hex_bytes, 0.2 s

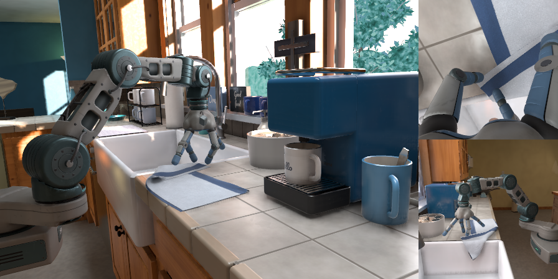R -39 250 1096, -1 100 0, -81 -1 59, 34, tips 0 -26 158, 124 0 138, 0 26 157, -124 0 138. Camera 285, -1 17 99, 100 5 0

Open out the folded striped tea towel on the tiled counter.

7FC7FD871800800800C8E800800800800800800800800800800800800
